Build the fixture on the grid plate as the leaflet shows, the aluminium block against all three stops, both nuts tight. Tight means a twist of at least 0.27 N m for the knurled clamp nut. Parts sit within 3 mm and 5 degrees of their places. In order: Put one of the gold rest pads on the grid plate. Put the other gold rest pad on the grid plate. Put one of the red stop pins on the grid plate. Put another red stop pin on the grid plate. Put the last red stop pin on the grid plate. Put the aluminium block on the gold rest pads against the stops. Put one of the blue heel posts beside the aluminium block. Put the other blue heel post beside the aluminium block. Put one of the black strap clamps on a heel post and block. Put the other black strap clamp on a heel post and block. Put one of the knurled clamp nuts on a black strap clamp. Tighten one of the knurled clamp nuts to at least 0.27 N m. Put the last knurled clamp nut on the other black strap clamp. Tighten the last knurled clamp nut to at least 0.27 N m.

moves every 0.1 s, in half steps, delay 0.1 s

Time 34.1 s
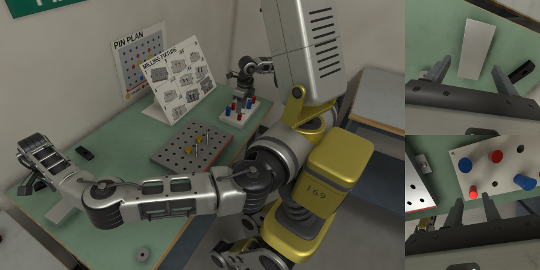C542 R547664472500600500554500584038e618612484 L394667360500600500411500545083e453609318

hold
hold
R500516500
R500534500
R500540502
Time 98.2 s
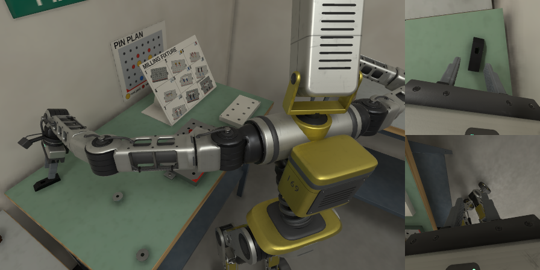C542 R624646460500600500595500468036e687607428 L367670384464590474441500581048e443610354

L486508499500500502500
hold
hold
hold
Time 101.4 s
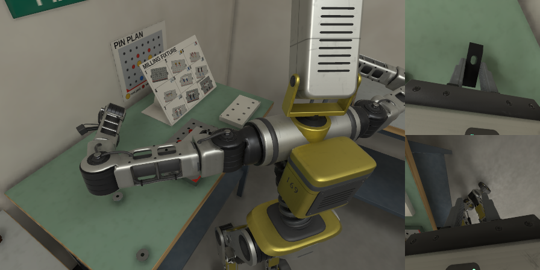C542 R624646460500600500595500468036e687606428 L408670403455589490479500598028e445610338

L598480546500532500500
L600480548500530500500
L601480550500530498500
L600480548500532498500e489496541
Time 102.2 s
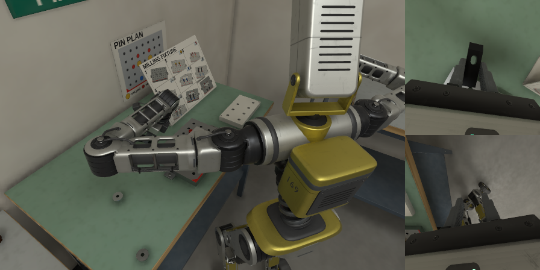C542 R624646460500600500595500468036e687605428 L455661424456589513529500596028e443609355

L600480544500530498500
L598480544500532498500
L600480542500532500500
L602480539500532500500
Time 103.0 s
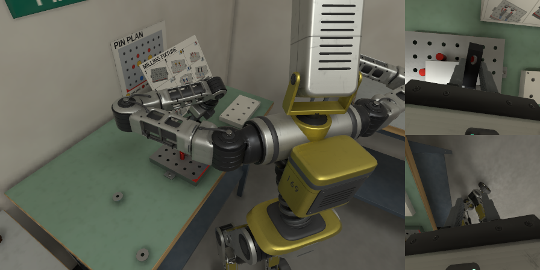C542 R624646460500600500595500468036e688605428 L497653440467589531568500573028e450606389

L606480517500530500500
L605478513502530500500e562460573
L607480511500532500500e566456567
L607480509500532498500e569472560
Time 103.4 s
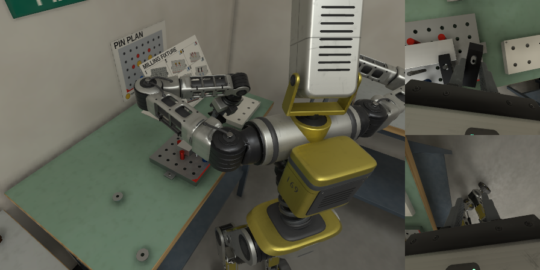C542 R624646460500600500595500468036e687606428 L521649444474589538583500555028e462600406

L595484508500526498500
L575488506500520500500
L547502504
L522514502
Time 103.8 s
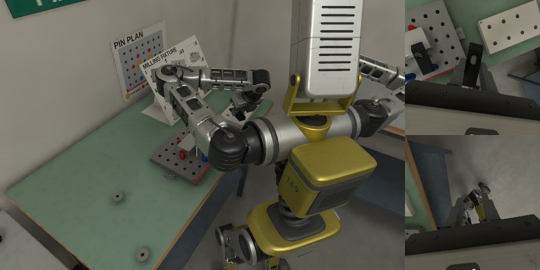C542 R624646460500600500595500468036e687606428 L540646445482589541592500539028e476596418

L508512501
L502502500502502498500
hold
L500498498500500500500
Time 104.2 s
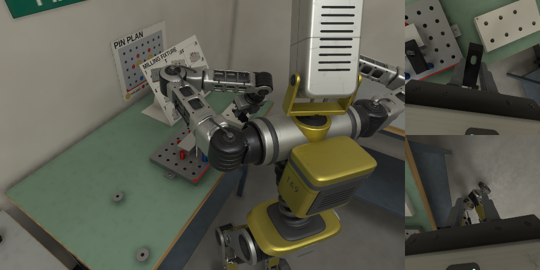C542 R624646460500600500595500468036e687606428 L541648445483589542592499539028e479597420

B500500501
B500500507
B500500519
L498498500 B500500532
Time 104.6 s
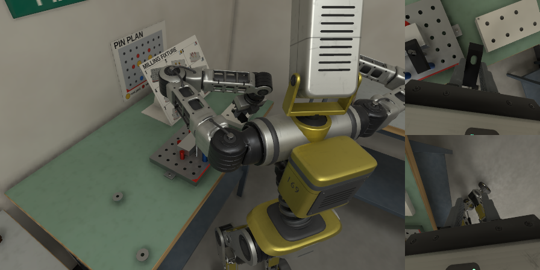C542 R623646461500600500595500469036e687606429 L540648445482589542592500540028e478597419

R498500500 B500500545
R498500500 B500500555
R498500500 B500500563
L498498498 B500500569
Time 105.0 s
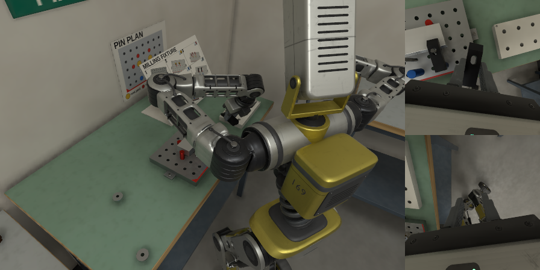C542 R608646467500600500599500483036e677606443 L528648439476589539585500553028e472597406

B500500573
B500500574
B500500572
R500500500 B500500568
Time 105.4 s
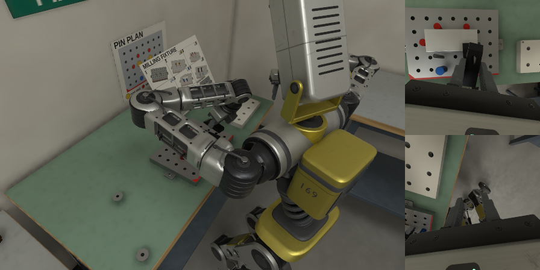C542 R584646472500600500600500506036e657606464 L512648427468589532571500571028e464597382

B500500562
B500500553
B500500542
L502500502 B500500529
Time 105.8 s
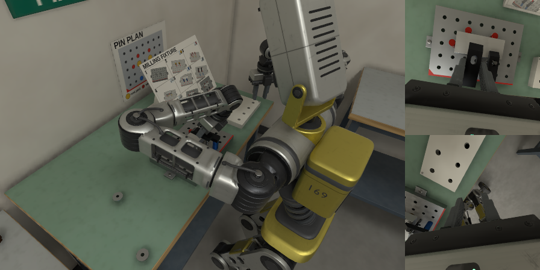C542 R564646472500600500597500523036e636606478 L501648415463589526557500582028e462597361

R502500500 B500500516
R504500500 L502498502
hold
hold
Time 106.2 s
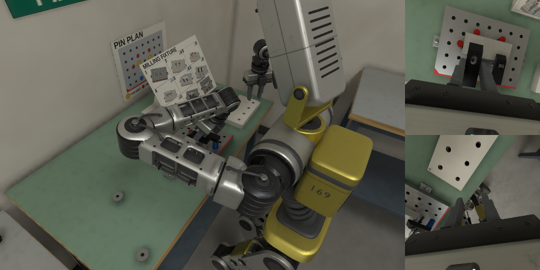C542 R560646471500600500596500527036e629606481 L500648412462589525553500584028e463597355

hold
L502510502
L502522502500502500500
L502528502
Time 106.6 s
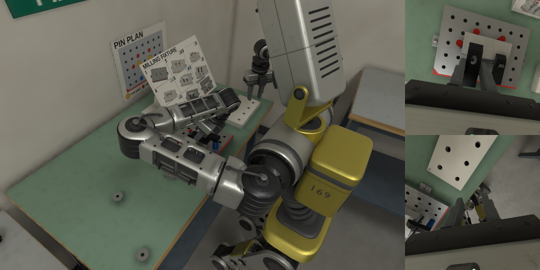C542 R560646471500600500596500527036e630606481 L500650412462589525554500584028e463597356

L502524500
L502514500
hold
hold
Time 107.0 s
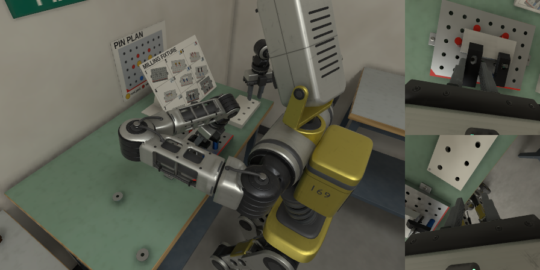C542 R560646471500600500596500527036e630606481 L500654412462589525554500584028e463600356

hold
L500500500
L498504500
L498508500
L500510500
L500510500
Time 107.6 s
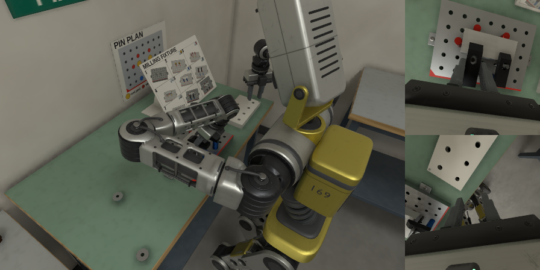C542 R560646471500600500596500527036e630606481 L500655412462589525554500584028e463601356

L500510500
L500510500
L500510500
L500510500
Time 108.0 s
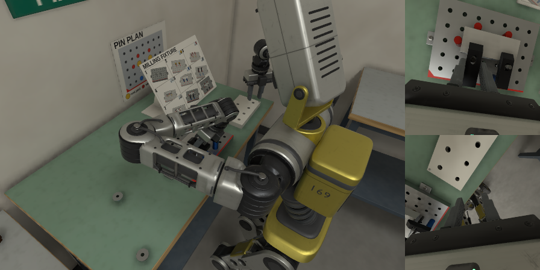C542 R560646471500600500596500527036e630606481 L500658412462589525554500584028e463602356

L500510500
L502510500
L502510500
L500510500
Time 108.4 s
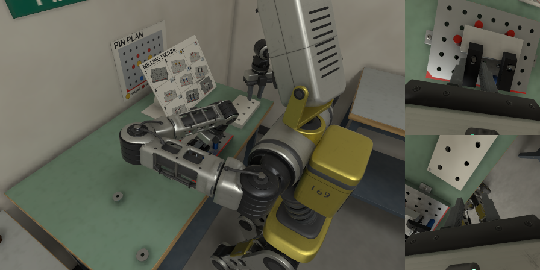C542 R560646471500600500596500527036e630606481 L500660412462589525554500584028e463604357

L500510500
L500508500
L500504500
hold
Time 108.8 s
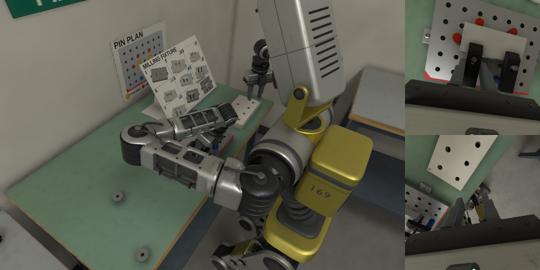C542 R560646471500600500596500527036e630606481 L500663413462589525554500584028e463605357

hold
L500502500500498500516
hold
hold
hold
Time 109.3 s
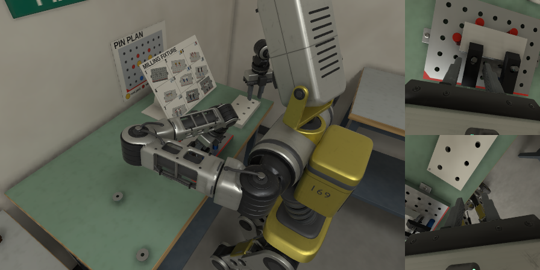C542 R560646471500600500596500527036e630606481 L500663413462589525554499584044e463605357

L500494498
L500478498
L496462496
L485452491
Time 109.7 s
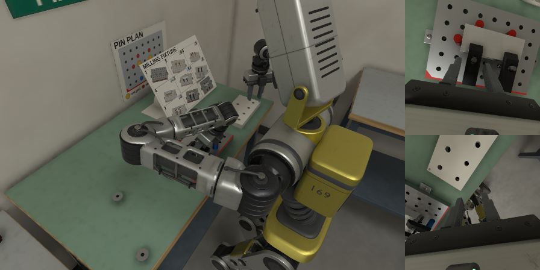C542 R560646471500600500596500527036e630606481 L500660412462589525553499584044e463604357

L468458481498500498504
L449480464495496492500
L434502451493492489500
L421518447491490485500
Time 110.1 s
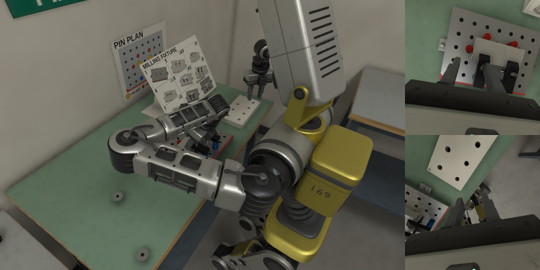C542 R560646471500600500596500527036e630606481 L491653406465591522552499586048e459600347

L417524443490490483503
L415526443491490485500
L415526443491490485503
L415528443493490485500
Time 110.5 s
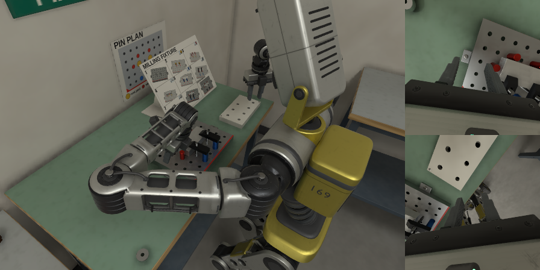C542 R560646471500600500596500527036e630606481 L473659394475596513545500589054e456605324

L413526443493490485500
L415524443492490483500e513506441
L415524445492490483500e510504453
L417526445493490485500e509508465
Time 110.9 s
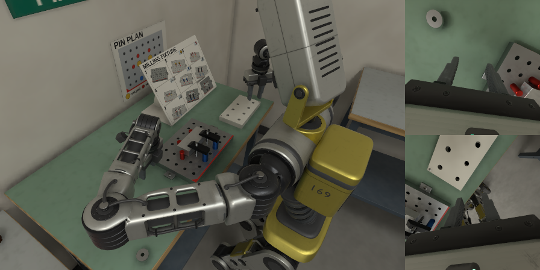C542 R560646471500600500596500527036e630605481 L451665380489599505537499593054e458608305

L419526445493490485505e508508473
L421522449495490486500e505506486
L434520457495492488500
L455520472497496494497
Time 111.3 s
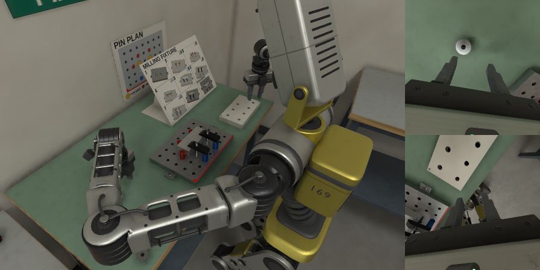C542 R560646471500600500596500527036e630606481 L436670370499600501531500595059e459609302

L477518484
L489510493
hold
hold
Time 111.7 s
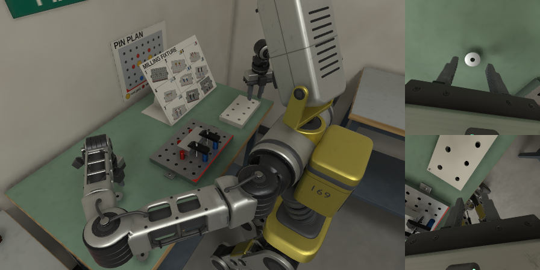C542 R560646471500600500596500527036e630606481 L431673367500600500530500595056e460610301

hold
hold
L500516500
L500532498
L500540498
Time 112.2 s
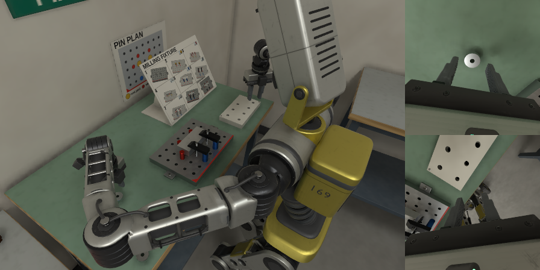C542 R560646471500600500596500527036e630606481 L431675367500600500530500595056e460611301

L500536498
L502522498
hold
hold
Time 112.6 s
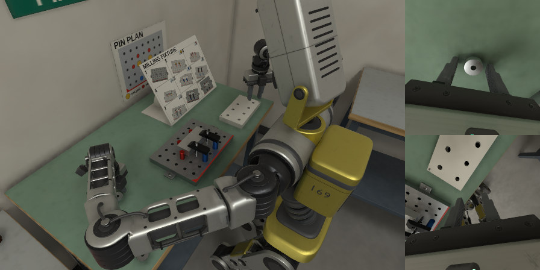C542 R560646471500600500596500527036e630606481 L431681367500600500530500595056e460613301

L500498500500500500460
L500500500500500500460
L500500500500500500460
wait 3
L500500500500500500465
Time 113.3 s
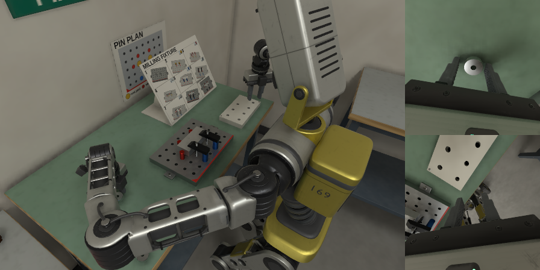C542 R560646471500600500596500527036e630606481 L432681367500600500530500595035e460613301

hold
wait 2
L509490507
L520480518500496500500
L539474535500476500500
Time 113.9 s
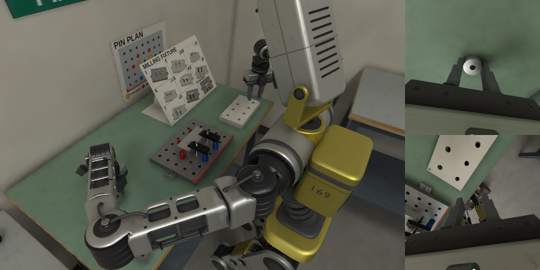C542 R560646471500600500596500527036e630606481 L432680367500600500530500595035e460613301

L556472549500452500500e492486523
L563470555500436500500
L567470555500430500500
L569470554500428498500
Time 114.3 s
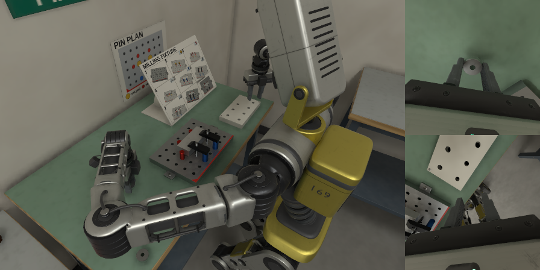C542 R560646471500600500596500527036e630606481 L443674377500600500499500600035e458611306

L567470556500426498500
L567470556500426500500
L567470556500426500500e493486557
L567470556500426500500e495484563
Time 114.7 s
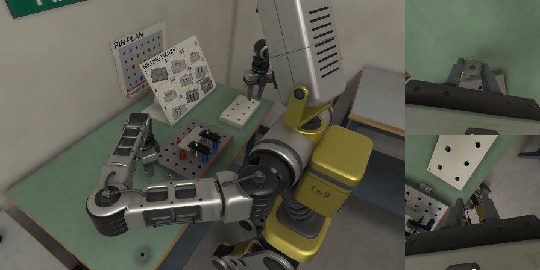C542 R560646471500600500596500527036e630606481 L458668389500600500447500585035e456610317

L569470558500426500500e500484568
L569470558500426500500e502484568
L569468558500426498500e506484570
L569468558502426498500e510484571
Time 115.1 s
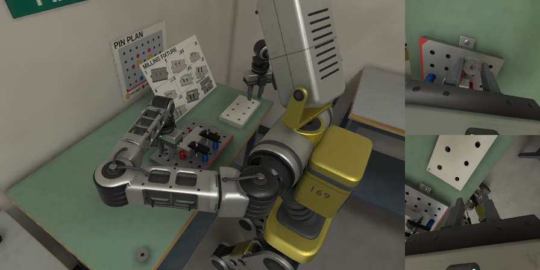C542 R560646471500600500596500527036e629606481 L473661401499600500410500544035e456606332

L569472556500426500500e516482575
L569470556500426500500e520480573
L569468556500428500500e526478574
L567468556502428500500e530474570
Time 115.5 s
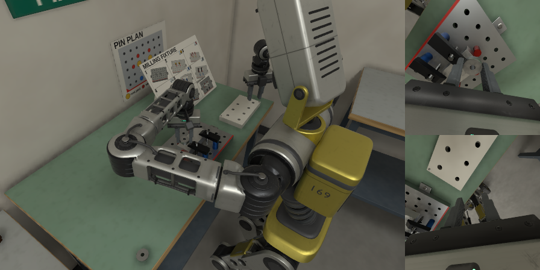C542 R560647471500600500596500527036e630606481 L489655414500600499401500490035e459602348

L567474555502428500500
L561478551500438500500
L552486544500452498500
L537506531502474500500
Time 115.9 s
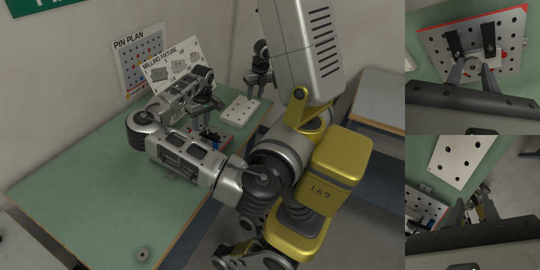C542 R560646471500600500596500527036e630606481 L503649426500600499419499442035e467597364

L522524518502492500500
L509534507
L502532502
L500518500
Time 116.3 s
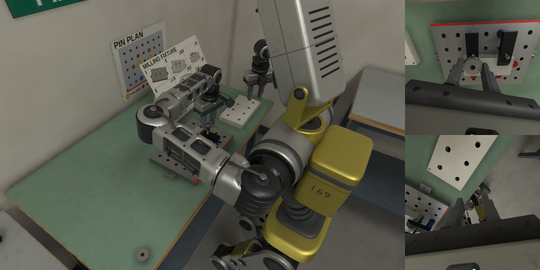C542 R560646471500600500596500527036e630606481 L509653431500600500426500433035e471599369

hold
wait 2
L498502500
L498506500
L500508500
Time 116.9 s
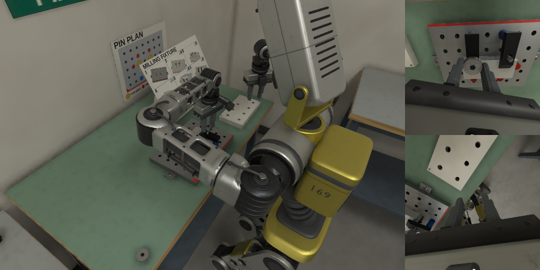C542 R560646471500600500596500527036e630606481 L509655431500600500426500433035e470601369

L500510500
L500510500
L500506500
hold
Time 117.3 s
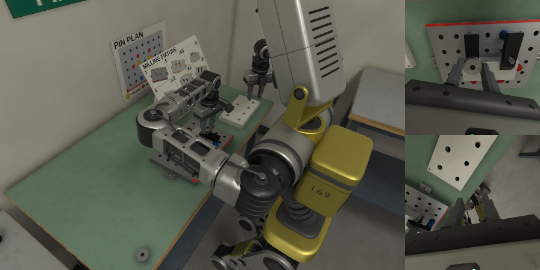C542 R560646471500600500596500527036e630606481 L509658431500600500426500433035e470602369

hold
L500502500500546500500
L500500500500594500500e500502500
L500500500500612500500
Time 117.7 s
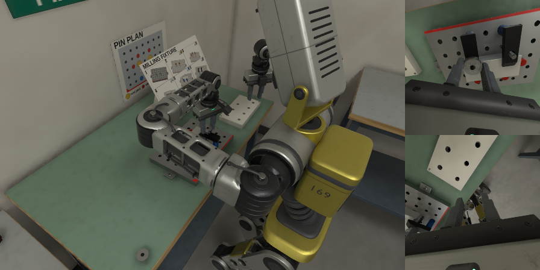C542 R560646471500600500596500527036e630606481 L509658431500600500412500452035e470602369

L500500500500614500500
L500500500500614500500e500502500
L500500500500612500500
L500498500500612500500
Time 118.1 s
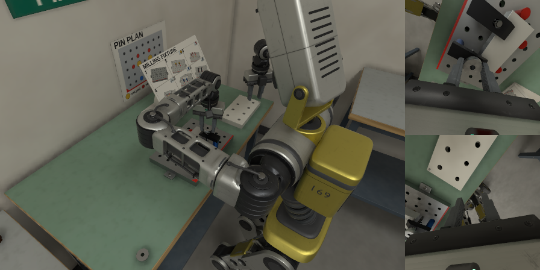C542 R560646471500600500596500527036e630606481 L509658431500600500406500535035e470603369

L500498500500612500500
L500498500500614500500e500500500
L500498500500614500500
L498498500500612500500
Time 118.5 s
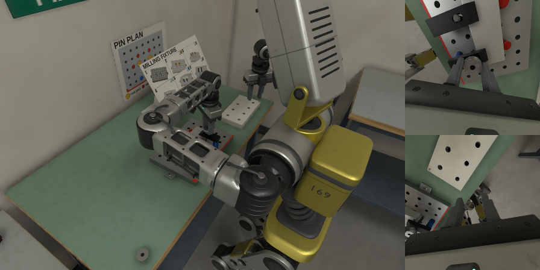C542 R560646471500600500596500527036e630606481 L509658431500600500465500594035e470604370

L498498500500612500500
L500498500500614500500e500500500
L500498500500614500500
L500496502500612500500
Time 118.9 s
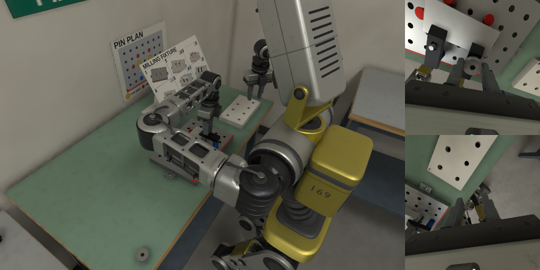C542 R560646471500600500596500527036e630606481 L509658430500600500548500588035e470605370

L500496502500612500500e500500500
L500496502500614500500
L500496502500614500500
L500496502500612500500e500500500
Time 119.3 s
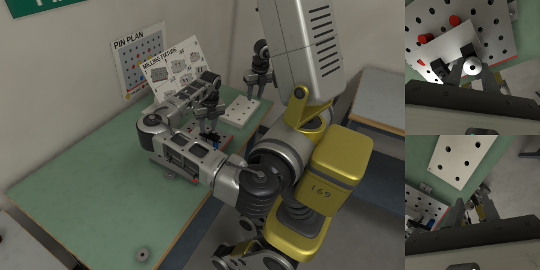C542 R560646471500600500596500527036e630605481 L509658430500600500598500521035e470606370

L500496502500606500514
L500496502500566500511
L502498500500524500500
hold
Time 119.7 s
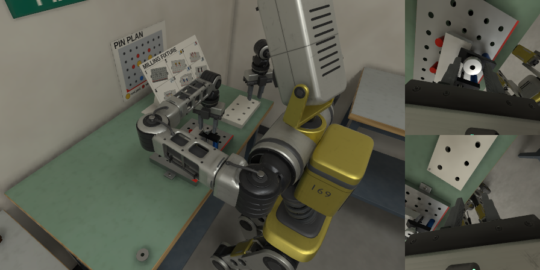C542 R560646471500600500596500527036e630605481 L509657431500600500592500462046e470606370

L500500500500490500500
L500500500500448500500e502494502
L500500500500406500500
L500500500500386500500
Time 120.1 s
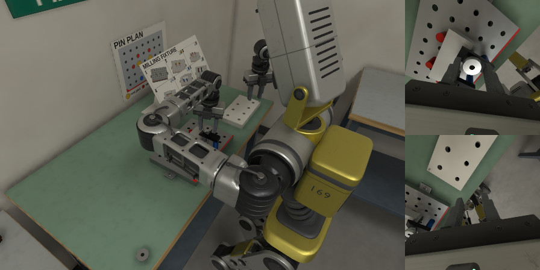C542 R560647471500600500596500527036e630606481 L509658431500600500599501486046e470606370

L500498500500382500500e500492500
L500500500500382500500
L500500500500382500500
L500502500500382500500
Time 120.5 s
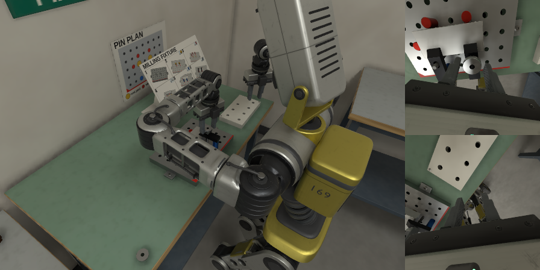C542 R560646471500600500596500527036e630606481 L509657431500600500565500576046e470605370

L500500500500382500500e500496500
L500500500500382500500
L500500500500382500500e500490498
L500502500500380500500
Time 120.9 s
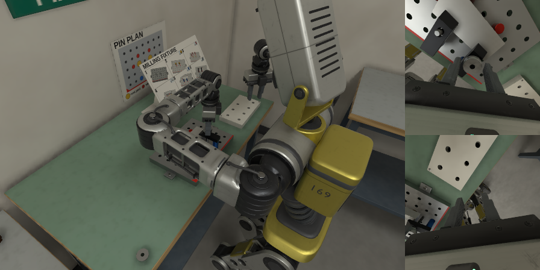C542 R560646471500600500596500527036e630606481 L509657431500600500493500600046e470604370

L500500500500380500500
L500498500500382500500
L500500500500382500500
L500500500500382500500e500492500
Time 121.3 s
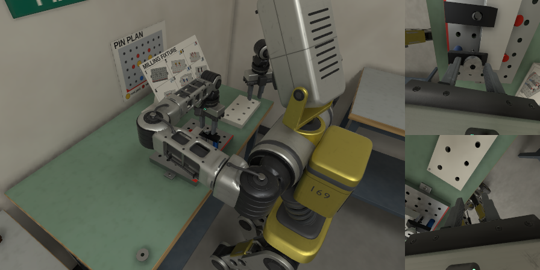C542 R560646471500600500596500527036e629606481 L509657431500600500417500556046e470604370

L500500500500382500500
L500500500500382500500
L500502500500382500500e500492498
L500500500500382500500
